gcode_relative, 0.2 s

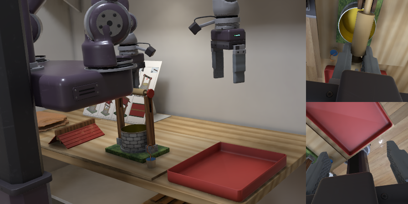R 312 -372 294, 0 0 -100, -49 -87 0, 94. L 312 -5 224, 0 0 -100, 100 -6 0, 20. Base. Camera -570 -891 460, 72 65 -22, 66 -75 -7

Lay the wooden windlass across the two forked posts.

T2 G91 G1 X0.2 Y-0.2 Z-8.6 A0.0 B0.0 C0.0 S0.0
